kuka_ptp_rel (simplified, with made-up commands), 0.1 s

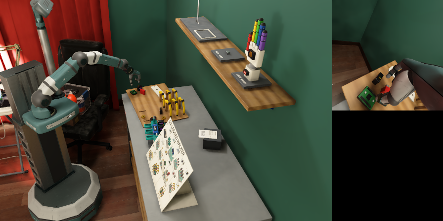R joints -83 54 66 24 3, 131 732 101, -3 -1 -100, 16 99 -1, 34, tips 15 13 124, 15 80 126, 7 43 74. Torso joints 602. Base. Camera 1591 -662 1258, -52 63 -58, 77 64 0

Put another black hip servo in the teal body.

PTP_REL {A1 -0.14, A2 3.24, A3 -5.77, A4 2.48, A5 1.22}
GRIP(34.5)
